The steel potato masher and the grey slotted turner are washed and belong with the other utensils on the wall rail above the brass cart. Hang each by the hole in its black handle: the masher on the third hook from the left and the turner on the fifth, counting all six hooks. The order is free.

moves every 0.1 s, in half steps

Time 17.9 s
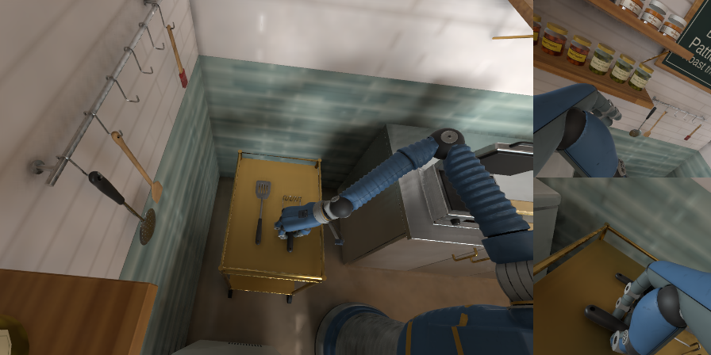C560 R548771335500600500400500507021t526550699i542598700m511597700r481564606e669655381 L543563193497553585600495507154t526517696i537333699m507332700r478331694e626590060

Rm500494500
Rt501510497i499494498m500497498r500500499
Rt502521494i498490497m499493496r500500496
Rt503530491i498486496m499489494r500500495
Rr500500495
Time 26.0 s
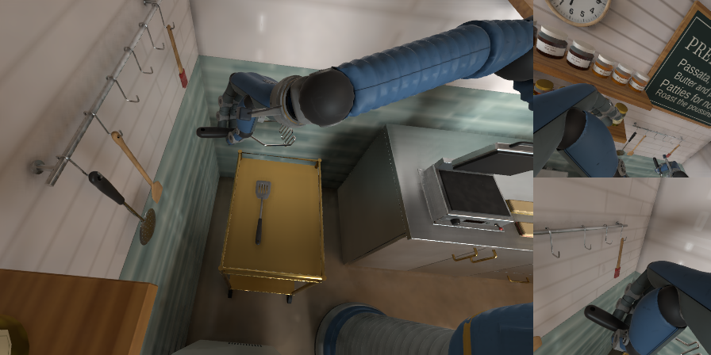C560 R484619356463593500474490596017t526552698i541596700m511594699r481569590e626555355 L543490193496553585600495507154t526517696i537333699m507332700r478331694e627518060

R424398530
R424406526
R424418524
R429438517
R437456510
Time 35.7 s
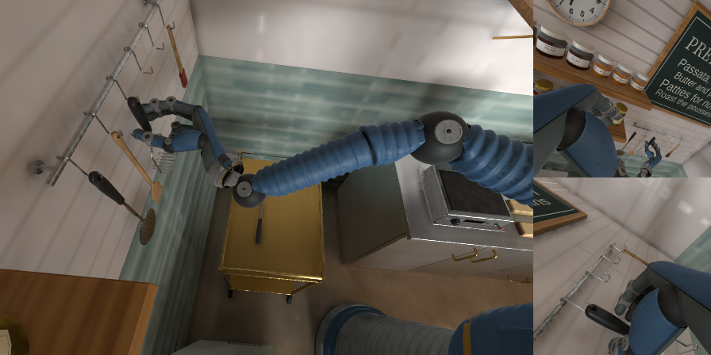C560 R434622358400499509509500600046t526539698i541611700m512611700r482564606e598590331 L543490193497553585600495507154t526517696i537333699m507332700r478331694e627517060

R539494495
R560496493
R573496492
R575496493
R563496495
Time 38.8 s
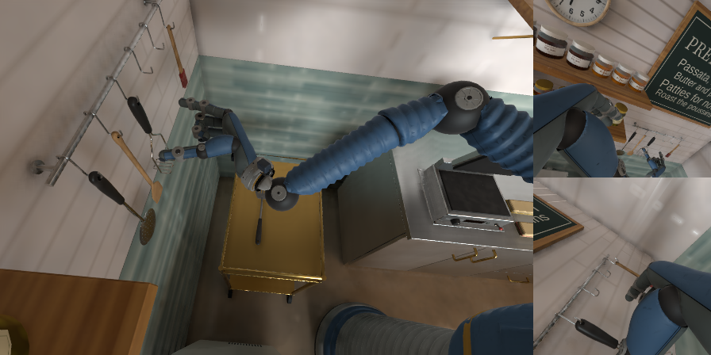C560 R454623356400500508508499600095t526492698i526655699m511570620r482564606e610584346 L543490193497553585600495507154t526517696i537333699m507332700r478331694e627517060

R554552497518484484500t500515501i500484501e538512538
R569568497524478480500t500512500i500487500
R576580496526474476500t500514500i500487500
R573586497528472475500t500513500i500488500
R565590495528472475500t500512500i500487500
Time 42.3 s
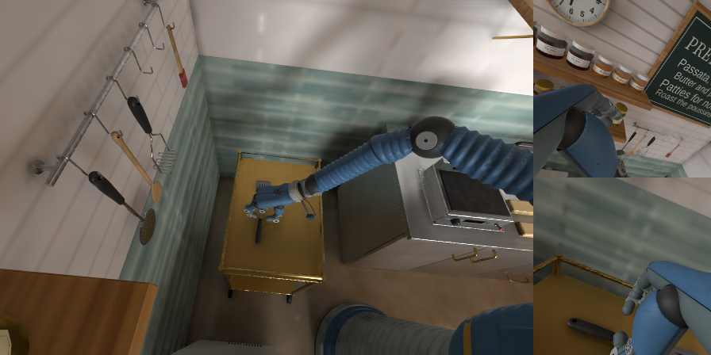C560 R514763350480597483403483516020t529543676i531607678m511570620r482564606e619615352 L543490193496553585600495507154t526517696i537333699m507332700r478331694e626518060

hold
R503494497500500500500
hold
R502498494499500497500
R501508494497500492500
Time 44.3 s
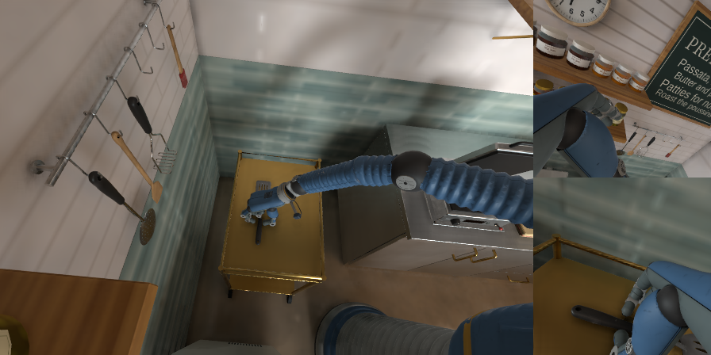C560 R512777349496597476401500516015t529546676i531603678m511570620r482564606e608628334 L543490193497553585600495507154t526517696i537333699m507332700r478331694e626518060

Rt500503500i500495500
Rt500502500i500495500
Rt500502500i501495500
Rt500502500i501495500
Rt500503500i501495500
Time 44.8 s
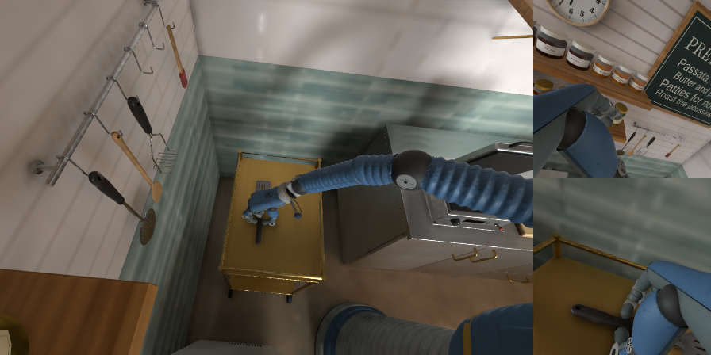C560 R513777349496597476401500517007t530550676i533596678m511570620r482564606e609628334 L543490193496553585600495507154t526517696i537333699m507332700r478331694e626518060

Rt500504500i500495500
Rt500504500i500495500
Rt500502499i500498499
Rt501507497i502492496m500500496r500501497
Rt502514494i503487493m500499495r500500495
Ri502487493m500499495r500500495
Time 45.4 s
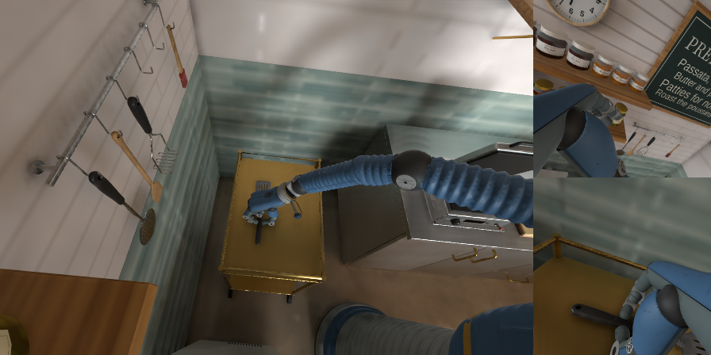C560 R513777349496597476401500516002t530553676i533592678m511570616r481565603e609628334 L543490193497553585600495507154t526517696i537333699m507332700r478331694e626518060

Rt501509497i501491496m500500495r500500495
R505490498t501505498i501495497m500500495r500501495
R505478498m500500495r500501496
R505462498501500503500m500500495r500501496
R508446497503500508500t501506498i501494497m500500495r500501496
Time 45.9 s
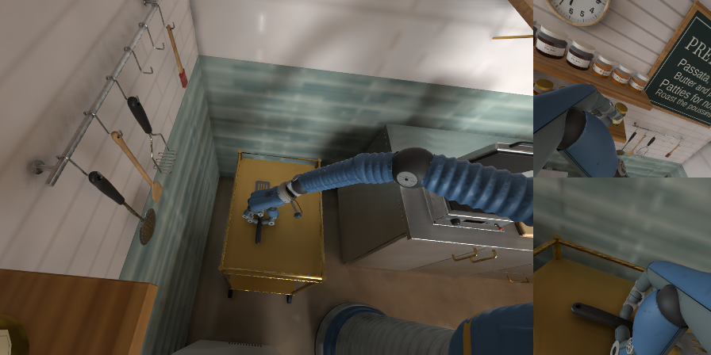C560 R512775349496597476401500517003t530553675i533592678m511570608r481566596e609625336 L543490193497553585600495507154t526517696i537333699m507332700r478331694e626518060

R511436496504500511500t501508497i501492496m500500495r500501496
R513432495505500513500t501510497i501490496m500501496r500501496
R511434494504498515500t501511496i502489495m500501497r500502497
R512446492503498514500t501513495i502488494m500502498e526476535
R508460491502498512500t502514494i503486493e504482511
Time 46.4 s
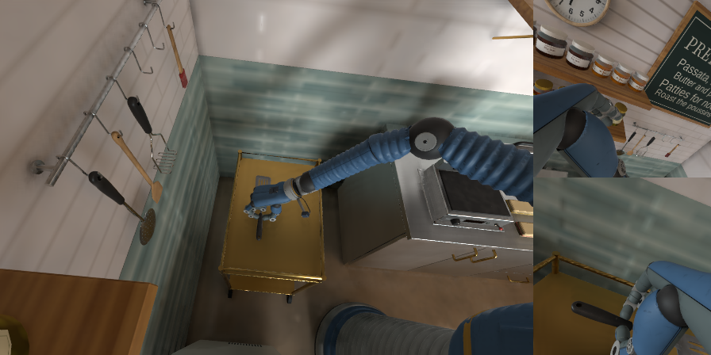C560 R513762350486597481402489516003t529553675i533592678m511571602r481568590e618613351 L544490193497553585600495507154t526517696i537333699m507332700r478331694e626518060

R507474488
Rt502516494i503484493
R507492490500500500500
hold
R507492494500500500500
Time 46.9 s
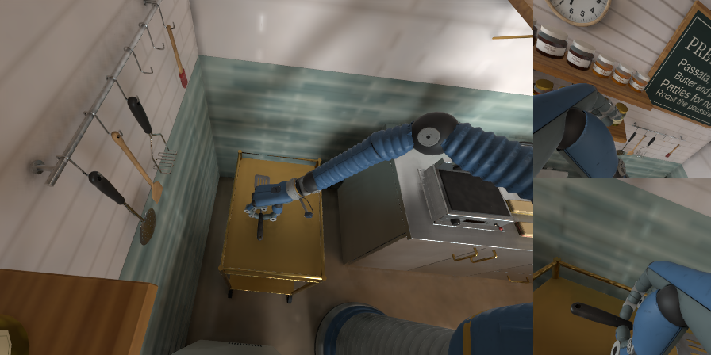C560 R513760349483597482402486516003t529553675i533591678m511572601r481569590e618611352 L543490193497553585600495507154t526517696i537333699m507332700r478331694e626518060

R506492496
hold
hold
hold
hold
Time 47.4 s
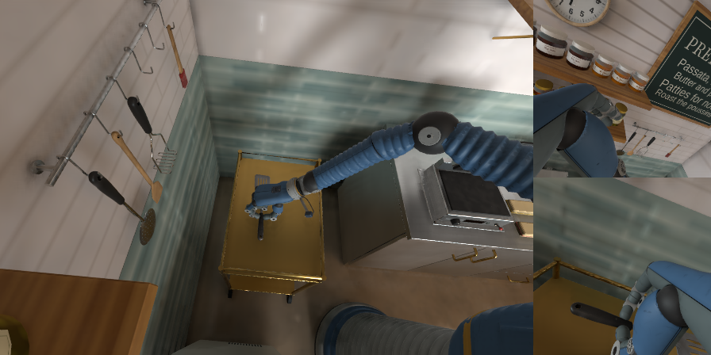C560 R513759349484597481402487516003t529553675i533591678m511572601r481569590e618611352 L543490193496553585600495507154t526517696i537333699m507332700r478331694e626518060

hold
R503494493
hold
hold
hold
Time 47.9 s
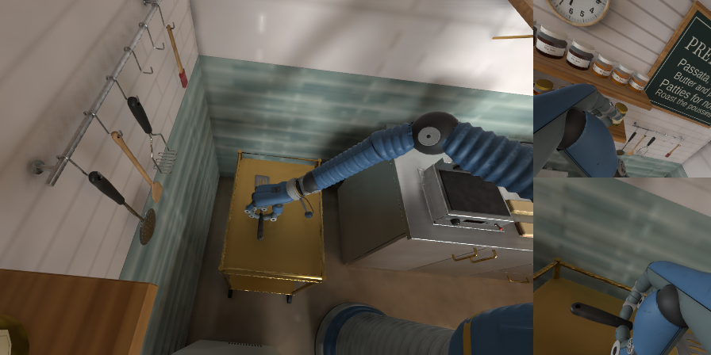C560 R513759349484597481402487516003t529553675i533591678m511572601r481569590e618611352 L543490193497553585600495507154t526517696i537333699m507332700r478331694e626518060

R502490496
R499478502499506502500
R493460510497514503500
R489436519495524507500
R484418526492530508500
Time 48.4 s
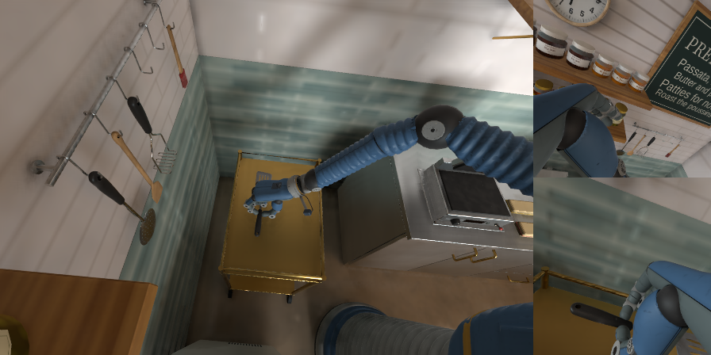C560 R511753352479596481405484526003t529553675i533591678m511572601r481569590e618606353 L543490193497553585600495507154t526517696i537333699m507332700r478331694e626518060

R478404530490536509500
R475398533489538506500
R474394535489540506500t504517494
R473392536491540507500
R473392538491540507500
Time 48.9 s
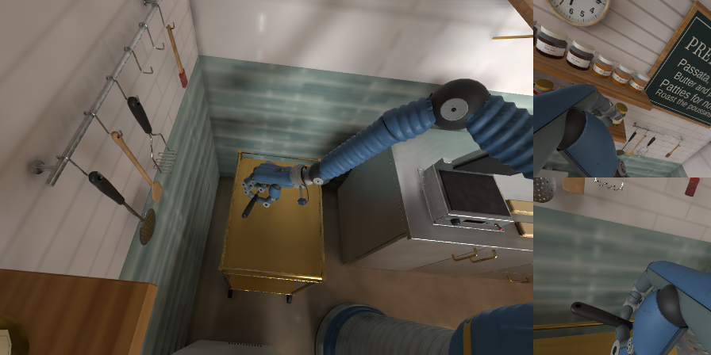C560 R504730361465592481419481556002t529553676i533591678m511572601r481569590e615587352 L543490193496553585600495507154t526517696i537333699m507332700r478331694e626518060

R472394536490540509500
R473394538491540507500
R473394536491540507500
R471392537491540507500
R472392536490540509500
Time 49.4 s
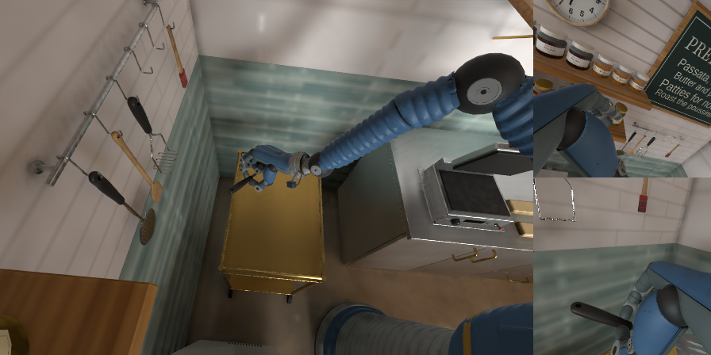C560 R498710369455588485440483578002t529553676i533591678m511572601r481569590e612569346 L543490193497553585600495507154t526517696i537333699m507332700r478331694e626518060

R472392536490542509500
R472392536491542507500
R470390535491542507500
R469388537492540508500
R470384539492540508500
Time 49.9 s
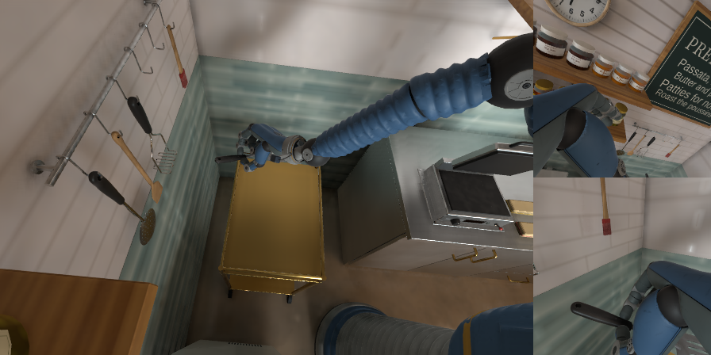C560 R490684380444582494472488595002t529554676i533591678m511572601r481569590e607552333 L543490193496553585600495507154t526517696i537333699m507332700r478331694e626518060

R472380540493536506500
R474380541496532505500
R477382538497526503500
R482396531498520504500
R485414524501514503500
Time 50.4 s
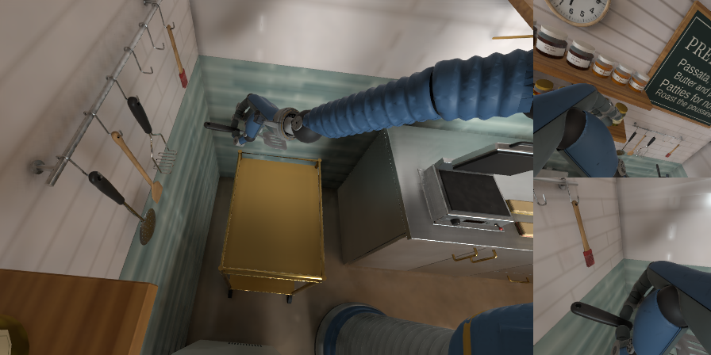C560 R484660389440580501493494600002t530554676i533591678m511572601r481569590e601540313 L543490193496553585600495507154t526517696i537333699m507332700r478331694e626518060

R491430520502510501500e458516410
R490436518504508502500e474512450
R490426522504508502500e505496504
R493412527504506502500e533480560
R491394535501506503500e555474594
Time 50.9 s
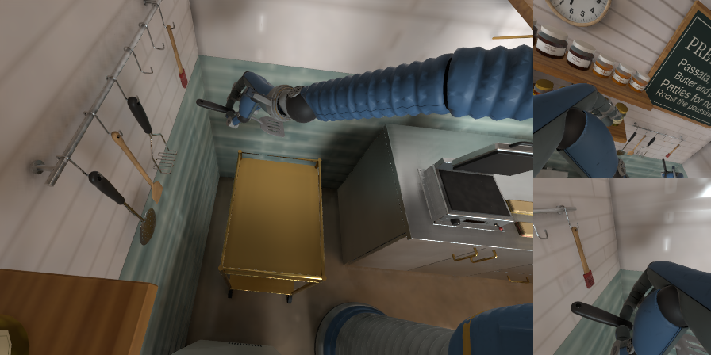C560 R480644396439579505499493600002t530554676i533591678m511572601r481569590e600537306 L543490193497553585600495507154t526517696i537333699m507332700r478331694e627518060

R491384542e561480607
R489378545e558492603
R488378547e549506593
R483380545e534520578
R474390539e515536561
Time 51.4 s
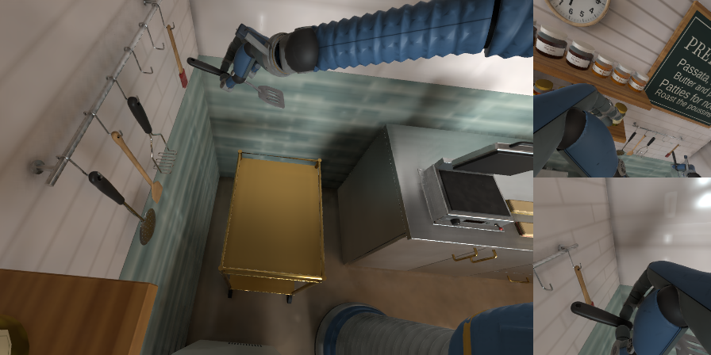C560 R477618407440580505501494600002t530554676i533591678m511572601r481569590e614530325 L543490193496553585600495507154t526517696i537333699m507332700r478331694e627518060

R463408530e490554544
R453432519e468572523
R452458510501498503500e453582508
R462476503
R478486501
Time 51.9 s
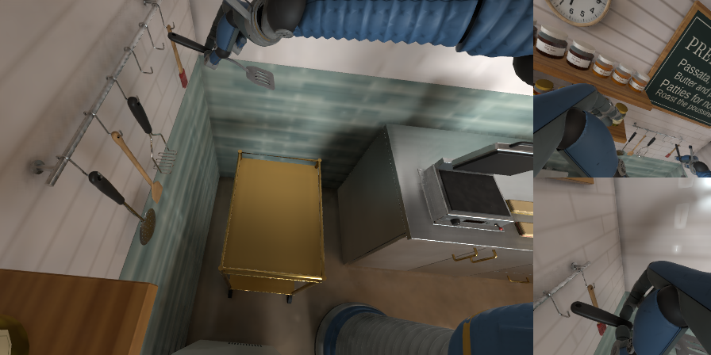C560 R468607411441580504500495600002t530554676i533591678m511572601r481569590e611541331 L543490193496553585600495507154t526517696i537333699m507332700r478331694e626518060

R493490497
hold
hold
hold
R503494493
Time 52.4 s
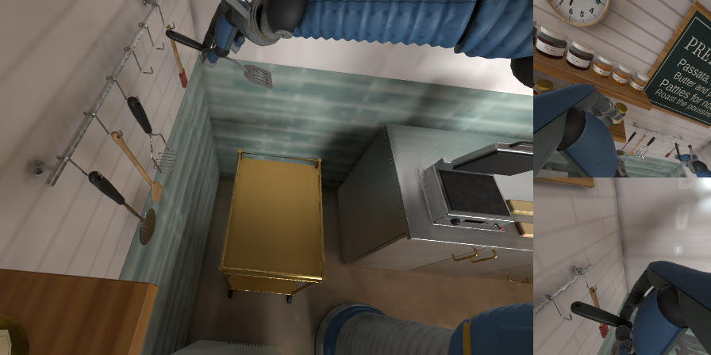C560 R466606411439579505500494600002t530554676i533591678m511572601r481569590e611541331 L544490193496553585600495507154t526517696i537333699m507332700r478331694e627518060

R499496493500502500500
R495498491498504499500
R490498487496504498500
R491498485496506498500
R491500485496506498500
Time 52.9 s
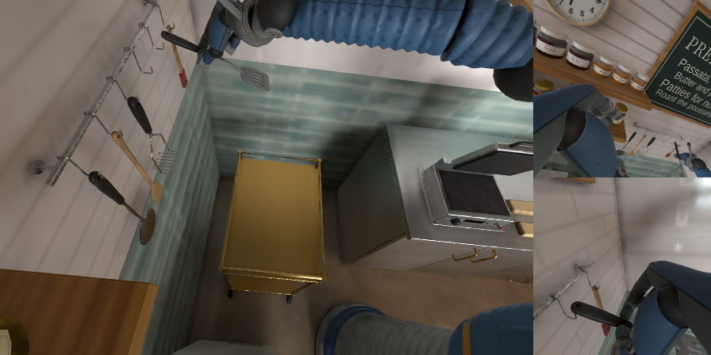C560 R463607410440580504503497600002t530554676i533591678m511572601r481569590e607546329 L543490193497553585600495507154t526517696i537333699m507332700r478331694e627518060

R493500486497506501500
R495504487
R498506488
R503504493500500500500
hold
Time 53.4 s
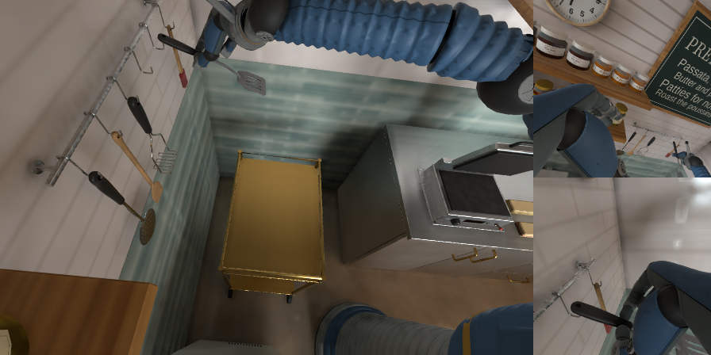C560 R461609409440580504505498600002t530554676i533591678m511572601r481569590e604551328 L543490193496553585600495507154t526517696i537333699m507332700r478331694e627518060

hold
hold
R508494491
hold
hold
hold
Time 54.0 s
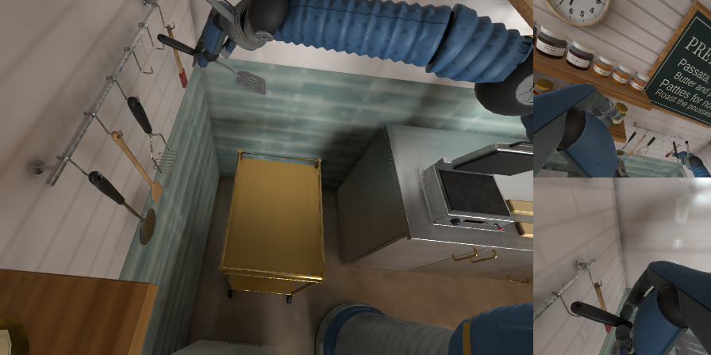C560 R461609409440580504505498600002t530554676i533591678m511572601r481569590e604552328 L543490193496553585600495507154t526517696i537333699m507332700r478331694e627518060

R512496492
hold
hold
R512494492
hold
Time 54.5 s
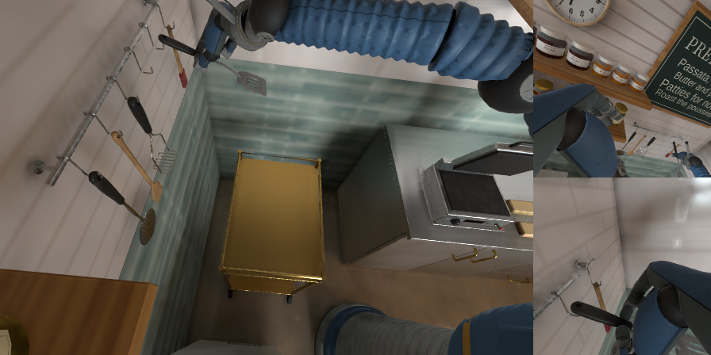C560 R461609409440580504505498600002t530554676i533591678m511572601r481569590e604550328 L543490193497553585600495507154t526517696i537333699m507332700r478331694e627518060

hold
R508498492
R507500494498500499500
R505504493
R505506493
